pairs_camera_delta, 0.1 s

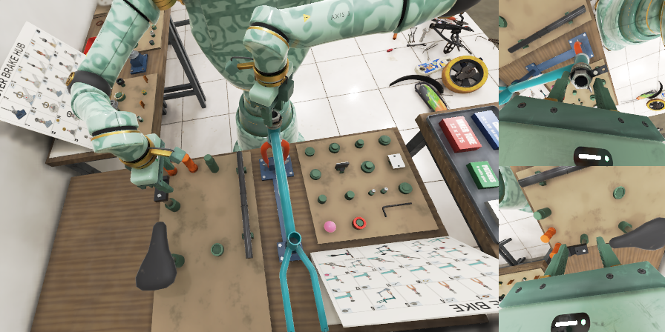R -209 30 588, 13 42 90, 10 89 -44, 54. L 61 -133 576, 13 43 89, 51 -80 31, 46. Base. Camera 787, -13 -43 -90

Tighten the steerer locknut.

R: position x=+0 y=+0 z=+0 | L: position x=-1 y=+0 z=+0 rotation rx=-2.9 ry=-11.7 rz=-24.1
